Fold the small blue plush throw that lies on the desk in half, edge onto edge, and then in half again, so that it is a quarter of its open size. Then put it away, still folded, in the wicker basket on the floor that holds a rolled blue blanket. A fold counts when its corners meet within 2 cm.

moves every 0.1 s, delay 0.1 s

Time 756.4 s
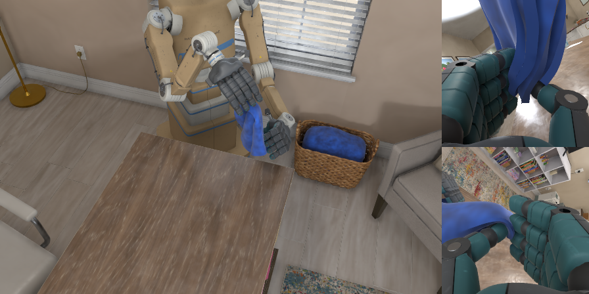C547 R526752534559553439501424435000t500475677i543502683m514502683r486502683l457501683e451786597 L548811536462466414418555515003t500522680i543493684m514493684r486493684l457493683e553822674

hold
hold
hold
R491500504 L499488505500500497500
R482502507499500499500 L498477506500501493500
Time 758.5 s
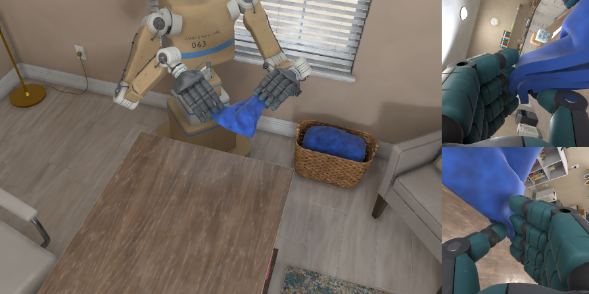C547 R492774546561547437498421439000t500475677i543502683m514502683r486502683l457501683e398802606 L543754546439496421474596514001t500522680i543494683m514494683r486494683l457495683e571804666

R497504504 L500487503
L500495502
hold
R500498501
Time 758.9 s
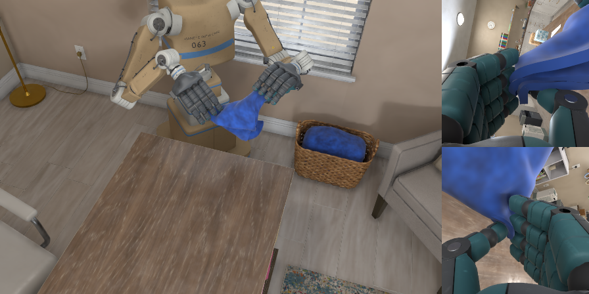C547 R491776547561547437498421438000t500475677i543502683m514502683r486502683l457502683e396803607 L543752546438497421478596514001t500522680i543494683m514494683r486494683l457495683e572801665

hold
hold
R500497501
R500497500499501500500
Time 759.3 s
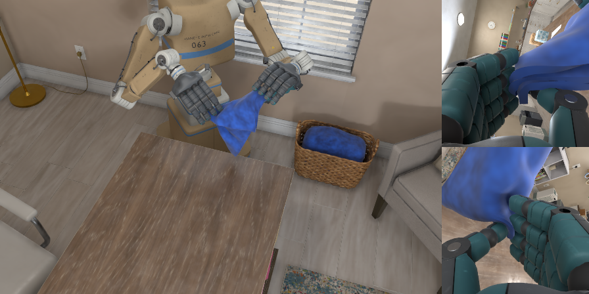C547 R491776547561548437498421438000t500475677i543502683m514502683r486502683l457501683e396803607 L543751546438497421477596514001t500522680i543494683m514494683r486494683l457495683e572802665

hold
hold
hold
hold
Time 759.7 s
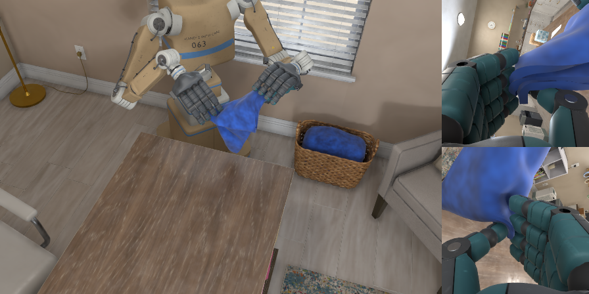C547 R491776547561547436497421439000t500475677i543502683m514502683r486502683l457502683e397803607 L543752546438497421477596514001t500522680i543494683m514494683r486494683l457495683e572802665

hold
hold
hold
hold
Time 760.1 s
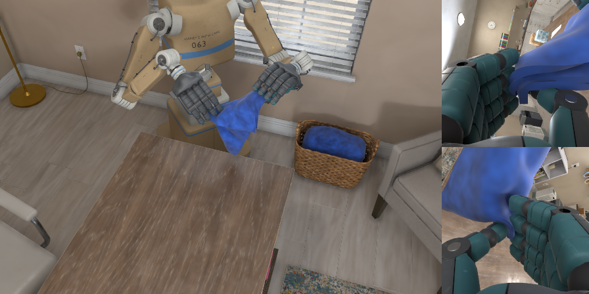C547 R491776547561547436497421439000t500475677i543502683m514502683r486502683l457502683e397803607 L543752546438497421477596514001t500522680i543494683m514494683r486494683l457495683e572802665

hold
hold
hold
hold
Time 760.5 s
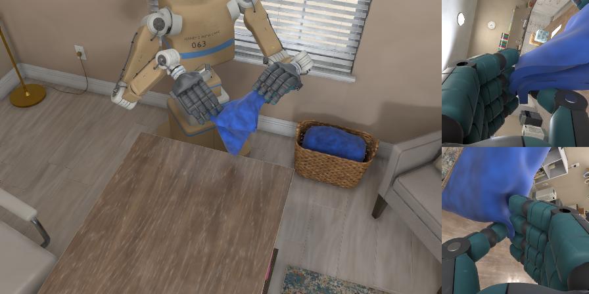C547 R491776547561547436497421439000t500475677i543502683m514502683r486502683l457502683e397803607 L543752546438497421477596514001t500522680i543494683m514494683r486494683l457495683e572802665

hold
hold
hold
hold
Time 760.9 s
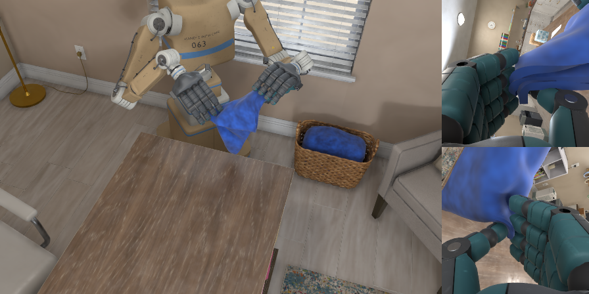C547 R491776547561547436497421439000t500475677i543502683m514502683r486502683l457502683e397803607 L543752546438497421477596514001t500522680i543494683m514494683r486494683l457495683e572802665

hold
hold
hold
hold
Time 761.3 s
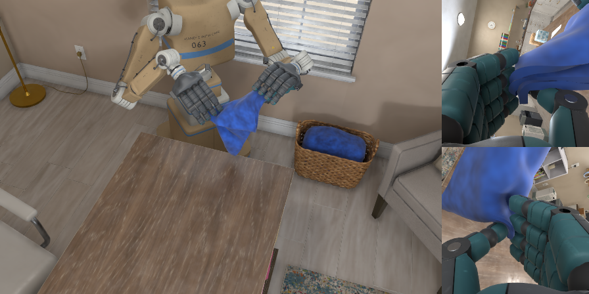C547 R491776547561547436497421439000t500475677i543502683m514502683r486502683l457502683e397803607 L543752546438497421477596514001t500522680i543494683m514494683r486494683l457495683e572802665

hold
hold
hold
hold
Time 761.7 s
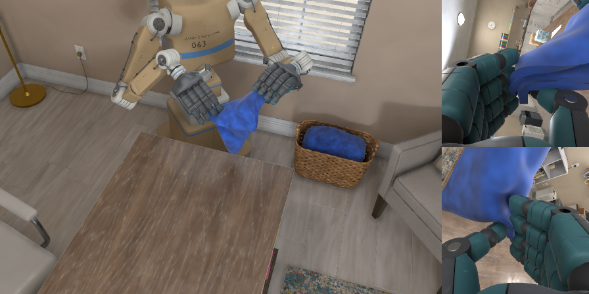C547 R491776547561547436497421439000t500475677i543502683m514502683r486502683l457502683e397803607 L543752546438497421477596514001t500522680i543494683m514494683r486494683l457495683e572802665

hold
hold
hold
hold
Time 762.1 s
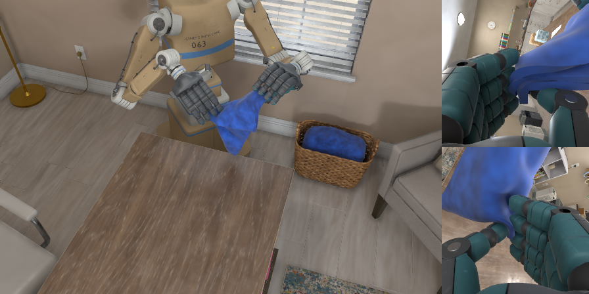C547 R491776547561547436497421439000t500475677i543502683m514502683r486502683l457502683e397803607 L543752546438497421477596514001t500522680i543494683m514494683r486494683l457495683e572802665

Rl500492496
Rt500508498i500503499m500503499r500503499l500503499
Rt500489502i500522501m500522501r500522501l500522501
Rt500474503i500539501m500539501r500539501l500539501
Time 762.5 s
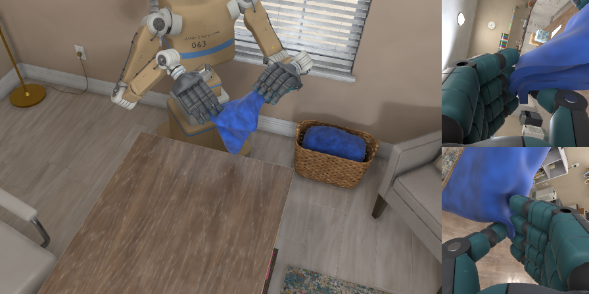C547 R491776547561547436497421439005t500476677i543507683m514507683r486507683l457507683e397803607 L543752546438497421477596514001t500522680i543494683m514494683r486494683l457495683e572802665

Rt500469503i500542500m500543500r500544500l500542500
Rt500476502r500530499
Rt500486501i500516499r500516499l500516499
Rt500494500
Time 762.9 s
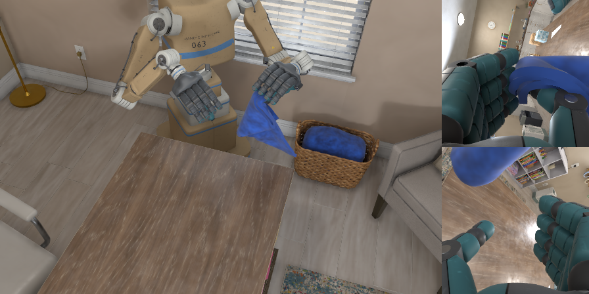C547 R491776547561547436497421439072t500450680i543548684m514548684r486548684l457548684e397803607 L543752546438497421478596514001t500522680i543494683m514494683r486494683l457495683e572802665

Ri500502500m500502500r500502500l500502500
hold
hold
hold
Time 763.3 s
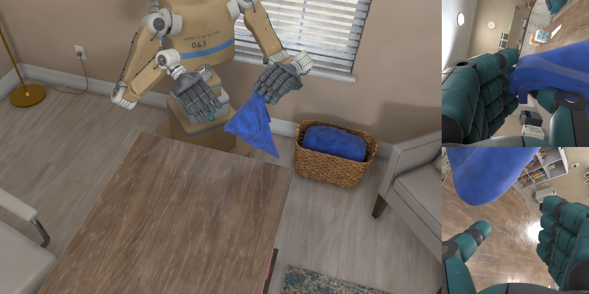C547 R491776547561547436497421439076t500447680i543550684m514550684r486550684l457550684e397803607 L543752546438497421478596514001t500522680i543494683m514494683r486494683l457495683e572802665

hold
hold
R499498502 L500497502
R496497506500499499500 L500488503499501498500
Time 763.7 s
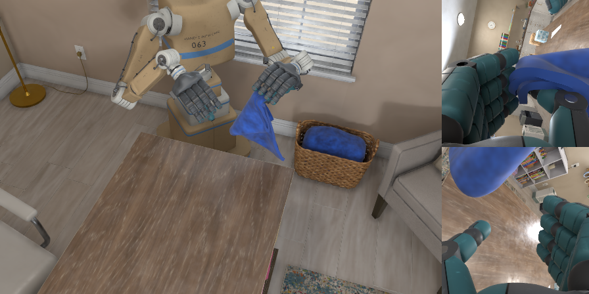C547 R491776547561547436497421439077t500447680i543550684m514550684r486550684l457550684e397803607 L543751546438497421477596514001t500522680i543494683m514494683r486494683l457495683e572801665

R492494511500499498500 L499478505498502496500
R488492514499499497500 L498469506498503495500
R486492515499498496500 L498465506497503494500
R486491516500498496500 L499463506496503494500
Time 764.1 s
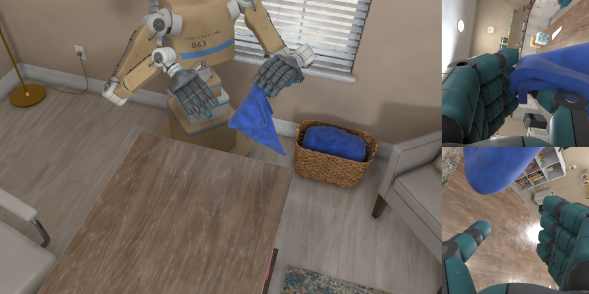C547 R487774552564544437495421440077t500447680i543550684m514550684r486550684l457550684e383796610 L542740547435499424485598511001t500522680i543494683m514494683r486494683l457495683e575793662

R486491516500498496500 L499464506497503494500
R486490518500498495500 L499464506497503495500
R485490519501497495500 L498465506497503495500
R486490518501497495500 L499471505497502496500
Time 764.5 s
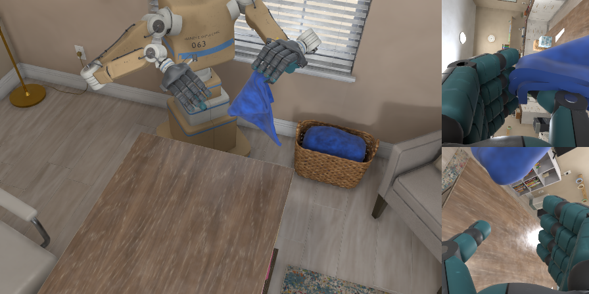C547 R481770559568540439491422439077t500447680i543550684m514550684r486550684l457550684e362774619 L541725549431501427494600507001t500522680i543494683m514494683r486494683l457495683e577780658

R488491514501498496500 L499478505498502498500
R490493511501499497500 L500484503499502499500
R493493508 L501484503498501499500
R497496509501498499500e505441519 L500486504498501499500
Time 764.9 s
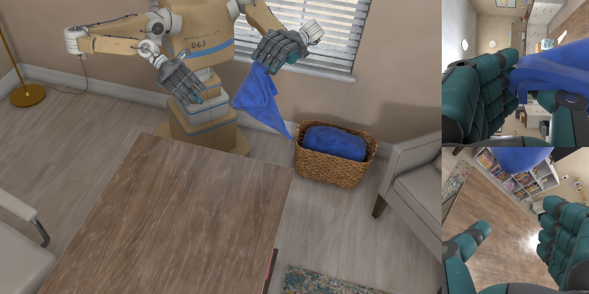C547 R478768563571538440488423437077t500447680i543550684m514550684r486550684l457550684e353740632 L541718550429501429497600505001t500522680i543494683m514494683r486494683l457495683e578773657

Re505466511 L500492503
R497499505
hold
hold
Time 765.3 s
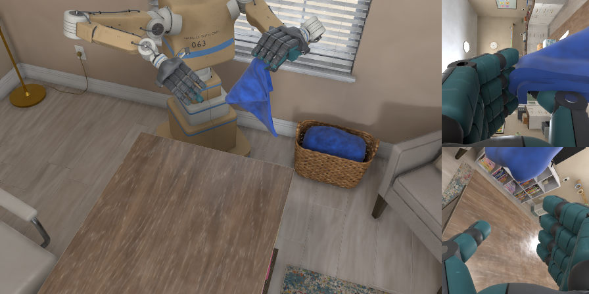C547 R478768564572538442489424436077t500447680i543550684m514550684r486550684l457550684e354733634 L540716550429501430497600504001t500522680i543494683m514494683r486494683l457495683e578772657

hold
hold
hold
hold
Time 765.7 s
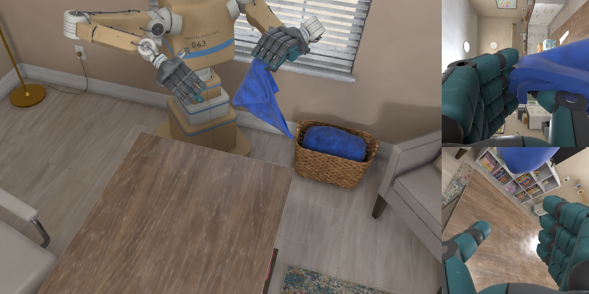C547 R478768564572538442489424437077t500447680i543550684m514550684r486550684l457550684e354732634 L540716550429501430497600504001t500522680i543494683m514494683r486494683l457495683e578772657

hold
hold
hold
hold
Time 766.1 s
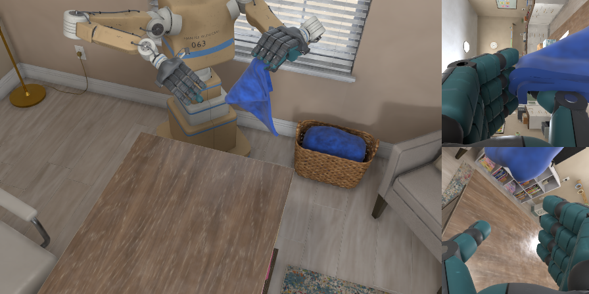C547 R478768564572538442489424437077t500447680i543550684m514550684r486550684l457550684e354732634 L540716550429501430497600504001t500522680i543494683m514494683r486494683l457495683e578772657

hold
hold
hold
hold
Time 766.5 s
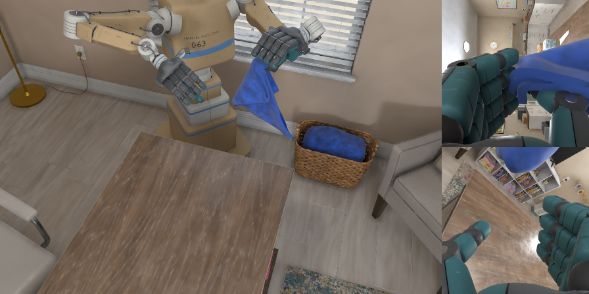C547 R478768564572538442489424437077t500447680i543550684m514550684r486550684l457550684e354732634 L540716550429501430497600504001t500522680i543494683m514494683r486494683l457495683e578772657

hold
hold
hold
hold
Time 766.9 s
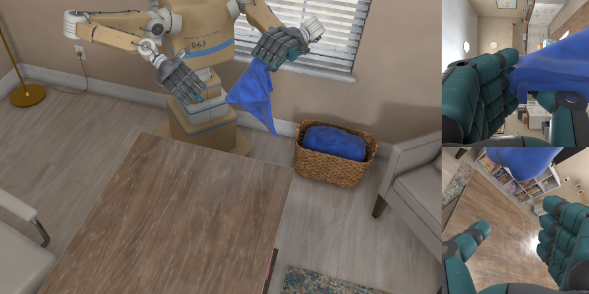C547 R478768564572538442489424437077t500447680i543550684m514550684r486550684l457550684e354732634 L540716550429501430497600504001t500522680i543494683m514494683r486494683l457495683e578772657

hold
hold
hold
hold
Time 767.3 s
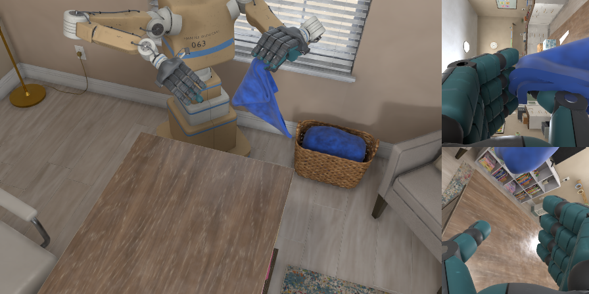C547 R478768564572538442489424437077t500447680i543550684m514550684r486550684l457550684e354732634 L540716550429501430497600504001t500522680i543494683m514494683r486494683l457495683e578772657

hold
hold
hold
hold
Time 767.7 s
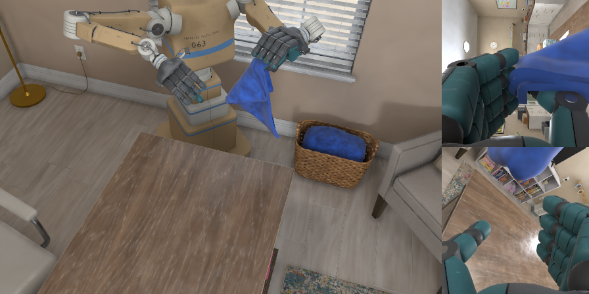C547 R478768564572538442489424437077t500447680i543550684m514550684r486550684l457550684e354732634 L540716550429501430497600504001t500522680i543494683m514494683r486494683l457495683e578772657

hold
hold
hold
hold
